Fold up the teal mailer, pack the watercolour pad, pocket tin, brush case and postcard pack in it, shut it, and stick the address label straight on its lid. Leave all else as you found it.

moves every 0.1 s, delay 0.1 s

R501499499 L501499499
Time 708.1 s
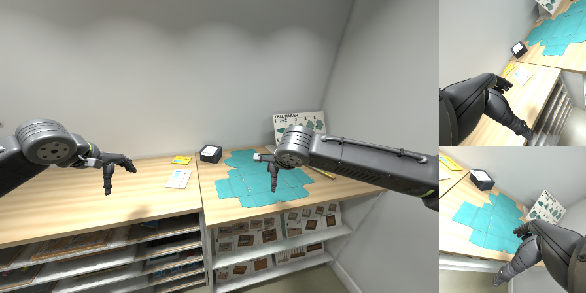C529 R547580345500600500519500598081t513490603i518589604m503589605r489590602l476588586e605541278 L428574336500600500481500402081t513510603i518411604m503410605r489410602l476412586e379559260 E512528

B502497502
B507489507
R502500499 L502499499 B514479514
B521470521
B527461526
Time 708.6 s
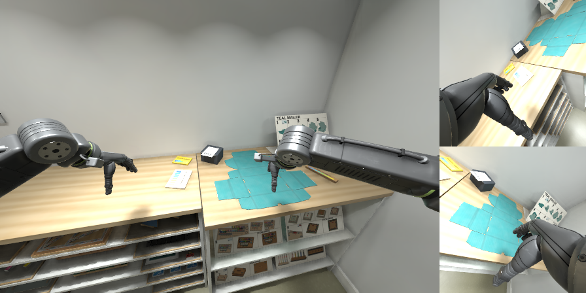C529 R548580346500600500519500598081t513490603i518589604m503589605r489590602l476588586e605541276 L429574336500600500481500402081t513510603i518411604m503410605r489410602l476412586e378558261 E512528

B532454530
B535450534
B537448536
B537448536
B535450534
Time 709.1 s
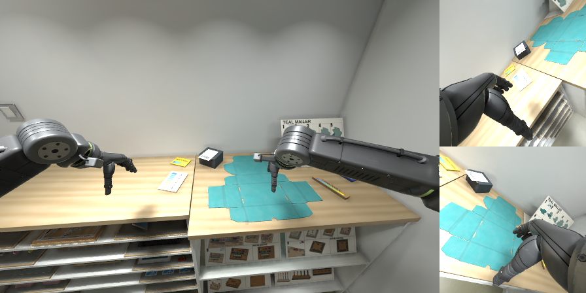C529 R547580345500600500519500598081t513490603i518589604m503589605r489590602l476588586e602541276 L428574336500600500481500402081t513510603i518411604m503410605r489410602l476412586e376559260 E512528

B532454531
B528459527
B522467522
B516477516
B509487509
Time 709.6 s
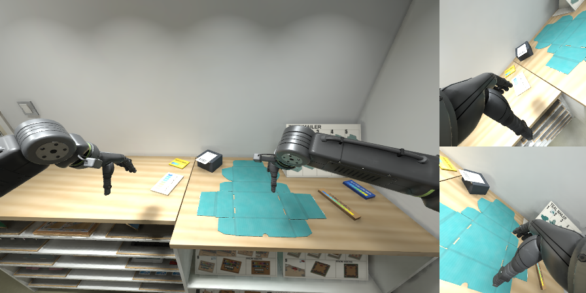C529 R547580345500600500519500598081t513490603i518589604m503589605r489590602l476588586e603541277 L428573335500600500481500402081t513510603i518411604m503410605r489410602l476412586e377559259 E512528

hold
B500499500
B500499501
B501498502
B502497502
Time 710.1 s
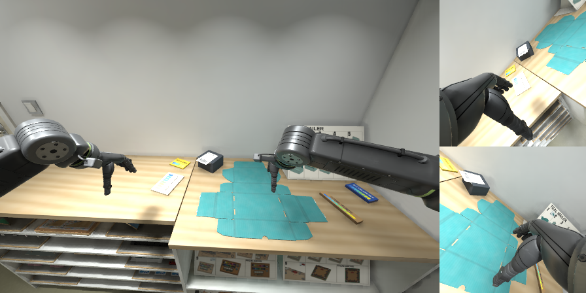C529 R547580345500600500519500598081t513490603i518589604m503589605r489590602l476588586e606541279 L429574336500600500481500402081t513510603i518411604m503410605r489410602l476412586e379559260 E512528

B503496502
B503496503
B503495503
B504494504
B505494504
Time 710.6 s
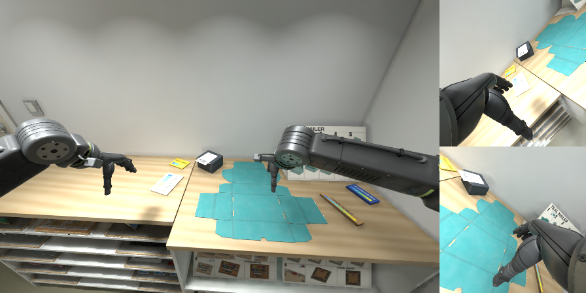C529 R547580345500600500519500598081t513490603i518589604m503589605r489590602l476588586e605541278 L429574336500600500481500402081t513510603i518411604m503410605r489410602l476412586e379559260 E512528

B505493504
B505493505
B505492506
B505492506
B505491505
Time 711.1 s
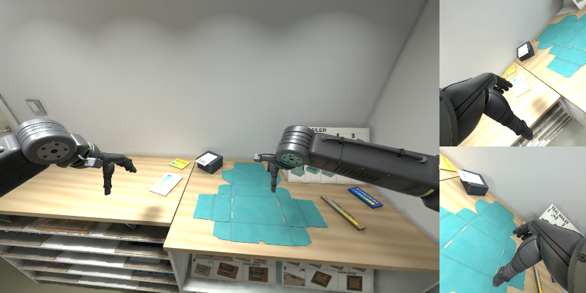C529 R547580345500600500519500598081t513490603i518589604m503589605r489590602l476588586e605541278 L428574336500600500481500402081t513510603i518411604m503410605r489410602l476412586e379559260 E512528

B506491505
B506491506
B506491506
B506491506
B506491506
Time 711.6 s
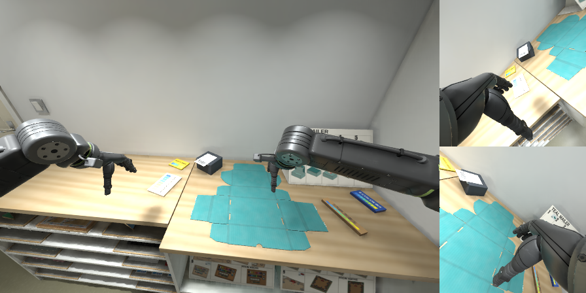C529 R547580345500600500519500598081t513490603i518589604m503589605r489590602l476588586e605541278 L428574336500600500481500402081t513510603i518411604m503410605r489410602l476412586e379559260 E512528

B506491506
B506492506
B505492506
B505492505
B505492505
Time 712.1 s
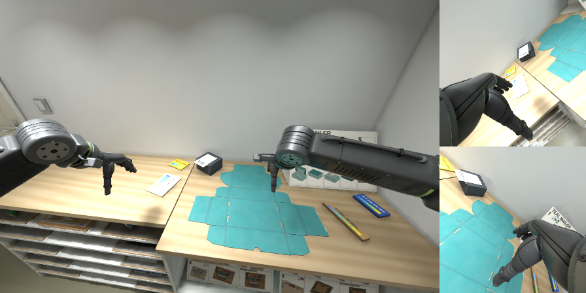C529 R547580345500600500519500598081t513490603i518589604m503589605r489590602l476588586e605541278 L428574336500600500481500402081t513510603i518411604m503410605r489410602l476412586e379559260 E512528

B505493505
B505493505
B504493504
B504494504
B504495503
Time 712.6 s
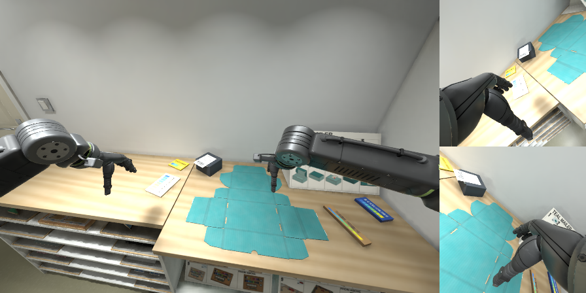C529 R547580345500600500519500598081t513490603i518589604m503589605r489590602l476588586e605541278 L428574336500600500481500402081t513510603i518411604m503410605r489410602l476412586e379559260 E512528

B503496503
B502497503
B502497502
hold
B501498501
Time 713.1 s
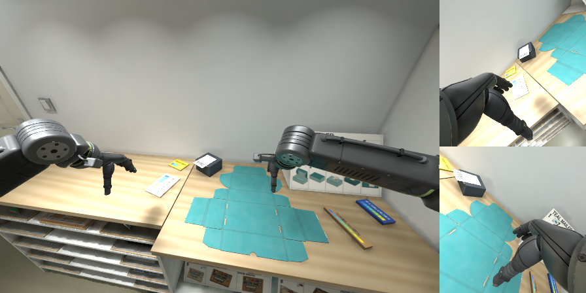C529 R547580345500600500519500598081t513490603i518589604m503589605r489590602l476588586e605541278 L428574336500600500481500402081t513510603i518411604m503410605r489410602l476412586e379559260 E512528

hold
hold
hold
hold
hold
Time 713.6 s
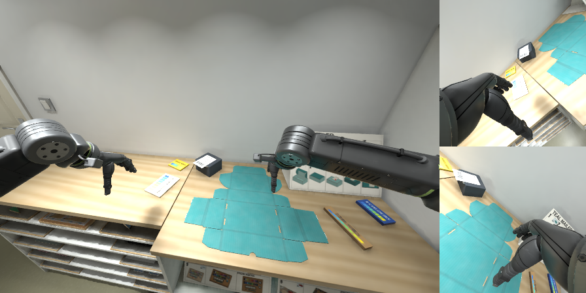C529 R547580345500600500519500598081t513490603i518589604m503589605r489590602l476588586e605541278 L428574336500600500481500402081t513510603i518411604m503410605r489410602l476412586e379559260 E512528

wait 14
E496505
E483524
E467549
E456565
E459560
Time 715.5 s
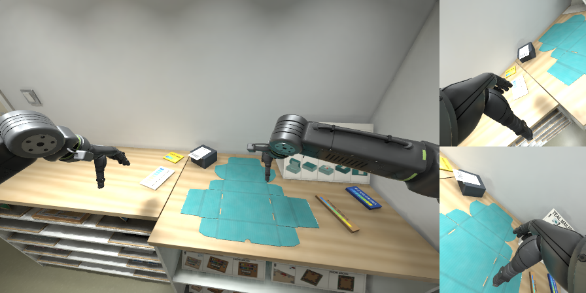C538 R534576351500600500509500600081t513490603i518589604m503589605r489590602l476588586e599537290 L417570328500600500491500400081t513510603i518411604m503410605r489410602l476412586e376555247 E505537

hold
hold
hold
hold
hold
